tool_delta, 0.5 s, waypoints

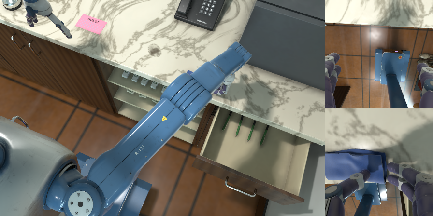R 204 964 508, -16 99 6, 86 17 -48, 28, tips 0 -23 146, 12 22 147, -12 22 147. L -401 786 650, 0 100 0, 92 0 -40, 126, tips 0 75 145, 12 -74 147, -12 -74 147. Camera 1208, 0 92 39, 100 0 0

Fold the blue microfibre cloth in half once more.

R502503516500501501499t500500500i500500500m500499500 L499500500500500500500
